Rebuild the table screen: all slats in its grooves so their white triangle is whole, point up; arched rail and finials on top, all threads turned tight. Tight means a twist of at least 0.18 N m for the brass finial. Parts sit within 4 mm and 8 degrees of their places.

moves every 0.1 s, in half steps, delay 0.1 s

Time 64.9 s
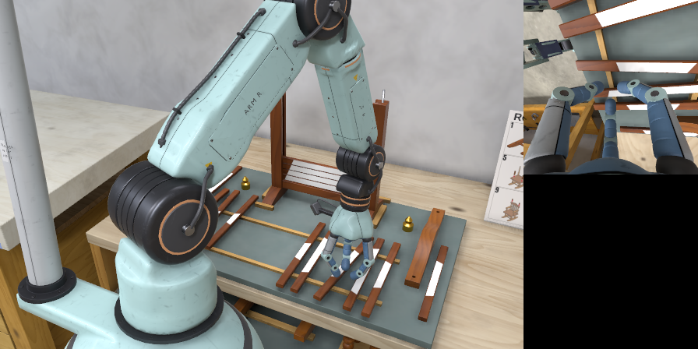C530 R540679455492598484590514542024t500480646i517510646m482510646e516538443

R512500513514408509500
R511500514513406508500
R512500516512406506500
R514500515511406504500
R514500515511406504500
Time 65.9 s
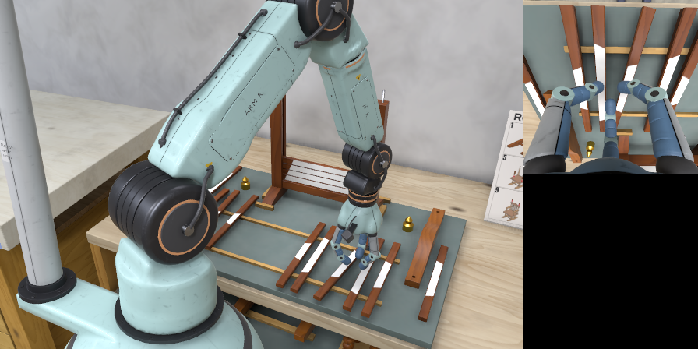C530 R548679464499600498433501574024t500480646i517510646m482510646e517539443

R512514516504446499500
R508520511503472500500
R506514505
hold
hold
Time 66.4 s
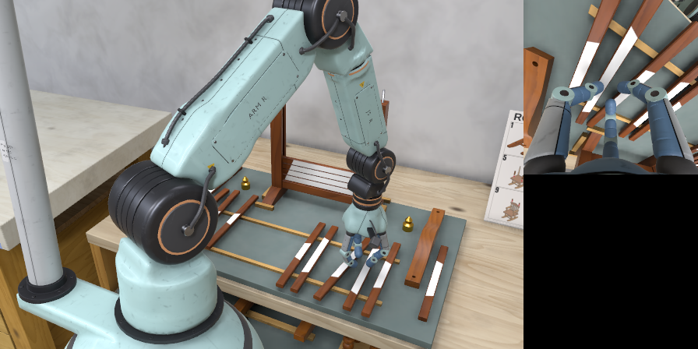C530 R551682467500600500412500547024t500480646i517510646m482510646e519542444

hold
hold
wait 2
R499508498499500498500
R497518500
R498518501
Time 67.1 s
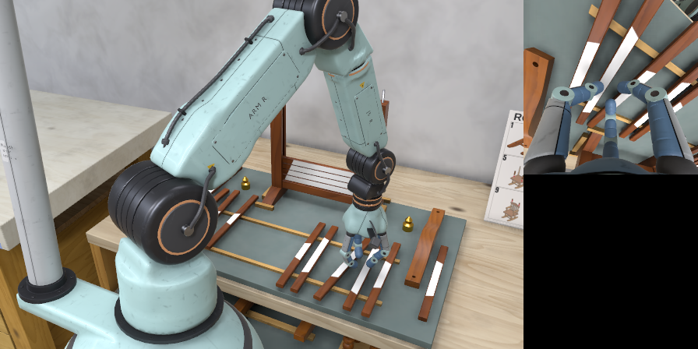C530 R550683467500600500412500547024t500480646i517510646m482510646e520544445

R500514500
hold
R500504497
R505504496
R508504494t500499501
